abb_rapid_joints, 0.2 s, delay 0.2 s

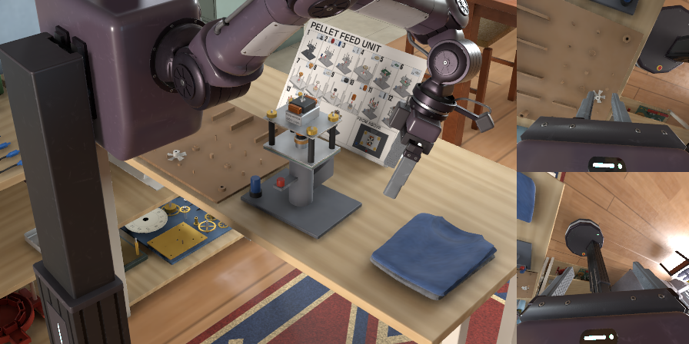R joints -1 135 -16 114 -77 52 152, 271 -438 1209, -36 17 -92, -73 -67 16, 110. L joints 87 67 -118 100 -59 -7 52, 414 361 927, 0 0 -100, -94 -34 0, 32. Torso joints 875. Base. Camera -554 -1133 1914, 52 66 -55, 78 -63 -1
T_ROB_R: MoveAbsJ [-0.8,135.3,-16.4,113.8,-76.5,51.8,152.4], vmax, fine, tool0;
T_ROB_R: g_MoveTo 110.0;
T_ROB_L: MoveAbsJ [86.7,66.8,-118.1,99.9,-59.1,-6.5,51.6], vmax, fine, tool0;
T_ROB_L: g_MoveTo 32.0;
Set_torso [875.0];
Set_base [0.0,0.0,0.0];

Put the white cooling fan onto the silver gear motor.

T_ROB_R: MoveAbsJ [-0.9,135.3,-16.4,113.8,-76.5,51.8,152.4], vmax, fine, tool0;
T_ROB_L: MoveAbsJ [73.7,68.1,-114.4,88.8,-49.9,-5.5,82.7], vmax, fine, tool0;
Set_base [-0.2,0.0,0.0];
